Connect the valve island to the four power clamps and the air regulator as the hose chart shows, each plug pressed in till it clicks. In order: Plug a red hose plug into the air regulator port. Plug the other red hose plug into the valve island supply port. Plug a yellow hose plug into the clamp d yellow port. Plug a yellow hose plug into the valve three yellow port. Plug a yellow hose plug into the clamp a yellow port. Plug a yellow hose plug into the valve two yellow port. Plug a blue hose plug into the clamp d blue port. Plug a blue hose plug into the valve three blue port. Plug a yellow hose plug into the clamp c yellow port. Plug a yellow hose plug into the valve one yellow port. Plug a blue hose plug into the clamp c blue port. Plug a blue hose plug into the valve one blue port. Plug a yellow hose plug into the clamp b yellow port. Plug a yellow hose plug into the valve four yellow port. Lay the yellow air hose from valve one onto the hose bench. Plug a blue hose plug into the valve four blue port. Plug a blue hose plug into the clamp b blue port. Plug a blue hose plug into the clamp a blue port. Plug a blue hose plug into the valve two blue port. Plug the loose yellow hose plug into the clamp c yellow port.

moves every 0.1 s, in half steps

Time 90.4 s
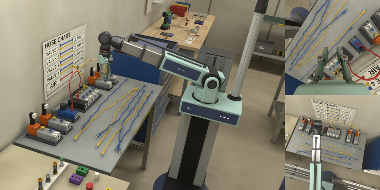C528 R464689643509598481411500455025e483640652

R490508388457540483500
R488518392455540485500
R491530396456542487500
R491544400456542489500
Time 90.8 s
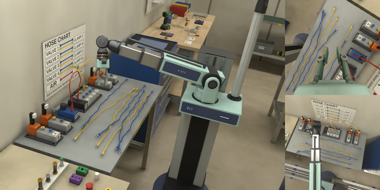C528 R462692625510589456403500477025e481646649

R493560406456542493500
R497576412454542498500
R501598420454542500500
R506616428456540501500
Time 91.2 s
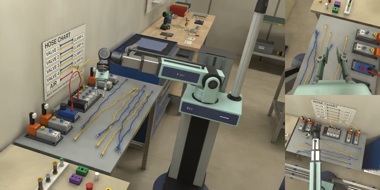C528 R462703610500575434400500500025e487662647

R508632438462536503500
R508640452468532505500
R509634466476524505500
R507622478484518503500
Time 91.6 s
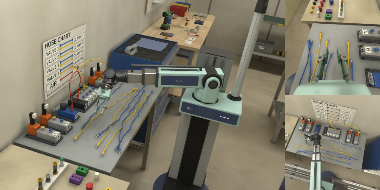C528 R463725601486561422402500518025e496687645

R504598488490510502500
R502574494
R500546498
R500526500500502500500
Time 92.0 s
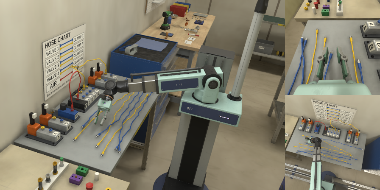C528 R464739599482557420403500522025e498700645

hold
hold
R500502500
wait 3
R492500496
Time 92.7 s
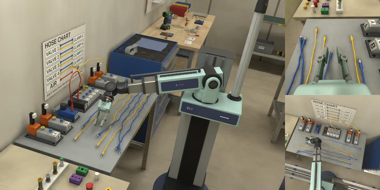C528 R464740599481557420403500523025e499702645

R480502491
R455506477500502500500
R433510464500504500500
R414514455
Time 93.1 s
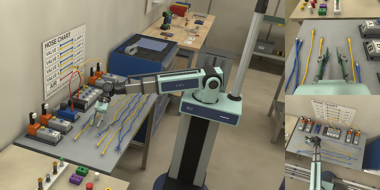C528 R458741596481557420403500524025e493703642

R408518451500504500500
R408526449500504500500
R416532451500504500500
R430540454500504500500
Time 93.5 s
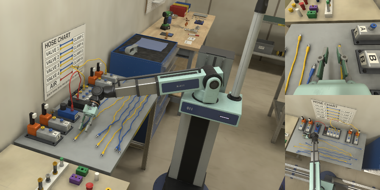C528 R443745588479558421403500526025e479706635

R447546464
R467546475
R484540487
R494526494
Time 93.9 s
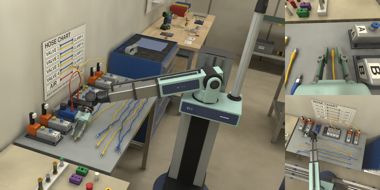C528 R436752583478557421404500527025e472713630

R498514498
hold
R500504500
hold
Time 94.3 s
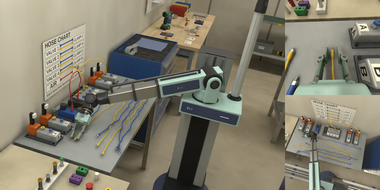C528 R435754582478557421404500527025e472714630

hold
hold
R500500500500500500475
hold
hold
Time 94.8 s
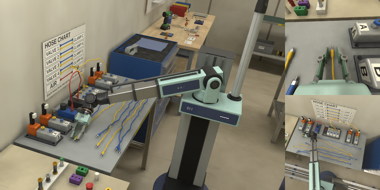C528 R435754582478557421404500527020e472715630

hold
hold
hold
R500498500
R500492500
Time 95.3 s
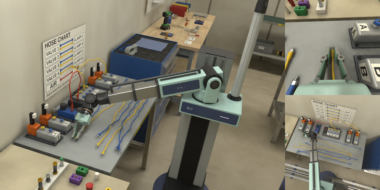C528 R435754582478557421404500527011e472715630

R500480500502498500500
R500448498508492498500
R498414496516484495500
R494378492526474495500
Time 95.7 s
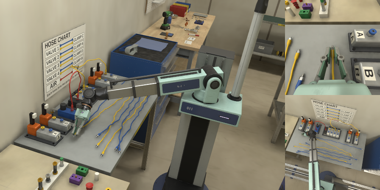C528 R435745582483562423402500522011e470707629

R492360488534466495500
R489358484540462497500
R491366482544460497500
R491378482544458499500
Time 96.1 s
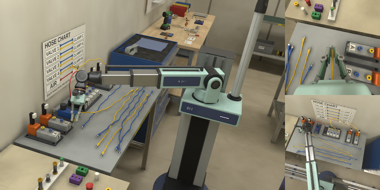C528 R434722580499578438400499500011e460680621

R491390482544456501500
R491404480544456505500
R493416480544456509500
R495428478544458511500
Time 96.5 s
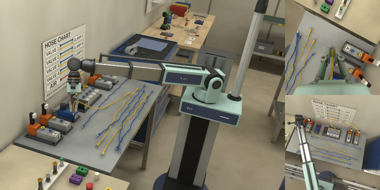C528 R433706577510591461403500475011e452658607

R495438478542456513500
R493450480541456517500
R491458482541456519500
R487466482539458521500
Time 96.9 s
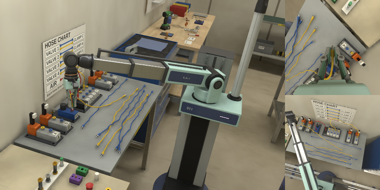C528 R431698573507599486413500452011e450646591

R483474485539458523500
R478484487537458527500
R472490491535456529500
R462498495533456531500
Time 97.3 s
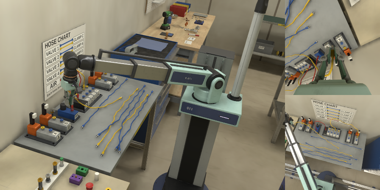C528 R428695571493600507427500432011e453642578

R450506500531458533500
R436516506529458535500
R422528511527458537500
R407548517525456539500
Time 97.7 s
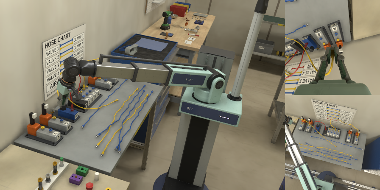C528 R417698572471594519446500416011e456647572

R395568524521458539500
R395594526517462537500
R405614525513468532500
R429624520509474524500
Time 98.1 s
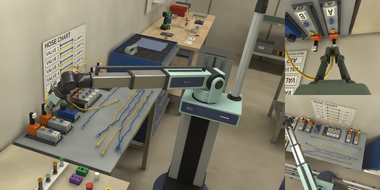C528 R400713576449584519465500406011e452663575

R450622516505482518500
R472604511502490510500
R486580506
R494552502500498502500
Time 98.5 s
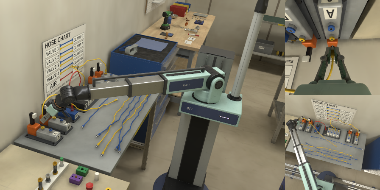C528 R395730578443580517471500404011e450681577

R498528502
hold
R500506500
hold
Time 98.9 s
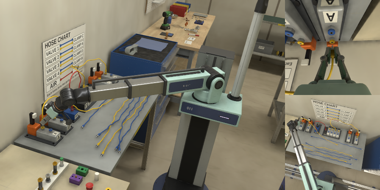C528 R395732578443580517471500404011e450685578

hold
hold
hold
hold
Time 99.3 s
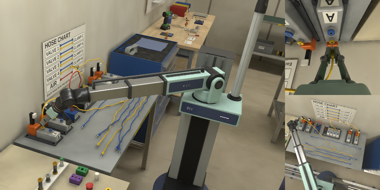C528 R395732578443580517471500404011e450685578

hold
hold
hold
hold
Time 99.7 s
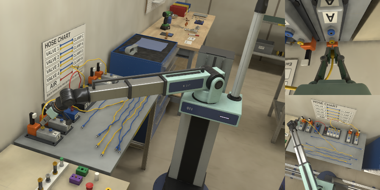C528 R395732578443580517471500404011e450685578

hold
hold
hold
hold
